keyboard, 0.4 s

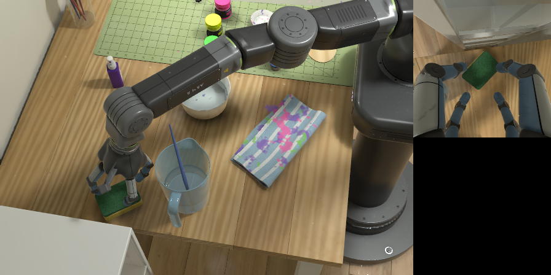R -260 1137 547, -24 96 -13, -45 1 89, 77, tips 0 -47 146, 46 0 146, 0 46 146, -46 0 146. Camera 1226, -5 86 50, 100 6 0

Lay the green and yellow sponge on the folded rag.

> d1 f33 s1 z3 thumb 0 1 -1 index -1 0 0 middle 0 -1 0 ring 1 0 0
